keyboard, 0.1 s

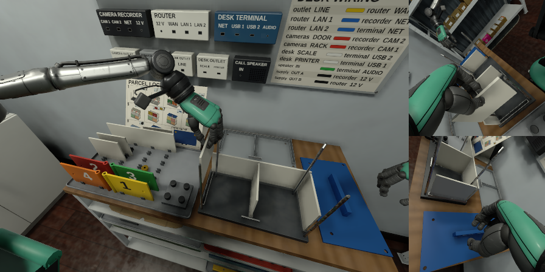R 500 422 227, 0 100 0, -70 0 71, 25, tips 15 27 124, 21 67 126, 4 67 125, -12 67 122, -27 70 109. L 3 327 339, 7 100 4, -90 4 43, 1, tips 16 -38 125, 21 -55 126, 4 -53 125, -13 -51 122, -27 -51 110. Base. Head 15 40. Camera 614, -1 67 74, 100 1 0

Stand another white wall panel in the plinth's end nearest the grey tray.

R> x1 L> f22 w1 x1
